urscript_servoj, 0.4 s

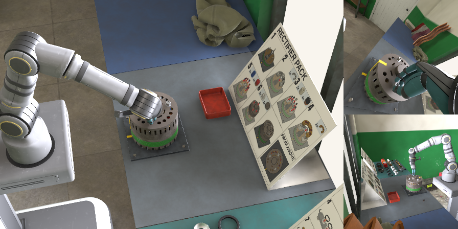R joints 21 13 -3 106 41 68 -110, 433 -50 134, 0 0 -100, 37 93 0, 5, tips 13 30 104, 20 50 105, 5 46 104. Torso joints 495. Base. Camera 315 -1001 1279, 12 64 -76, 98 -21 -2
servoj([0.3739, 0.2203, -0.0453, 1.8586, 0.7114, 1.1946, -1.9276])
rq_move(238)
set_thumb([0.013, 0.030, 0.104])
set_index([0.020, 0.050, 0.105])
set_middle([0.005, 0.046, 0.104])
set_torso([0.495])
set_base([0.000, 0.000, 0.0000])

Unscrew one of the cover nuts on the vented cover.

servoj([0.4255, 0.4029, 0.0794, 1.6072, 0.5309, 1.4825, -2.2039])
rq_move(255)
set_thumb([0.015, 0.048, 0.097])
set_index([0.018, 0.041, 0.102])
set_middle([0.005, 0.043, 0.103])
